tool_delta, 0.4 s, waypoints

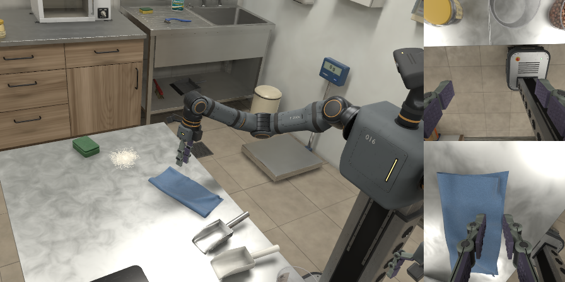R 7 823 1127, -9 99 -9, 58 13 81, 24. L 532 661 501, 0 100 0, -53 0 85, 106. Camera 900, 7 54 84, 99 -14 0

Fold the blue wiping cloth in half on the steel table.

R550504537484497475500 L500500500
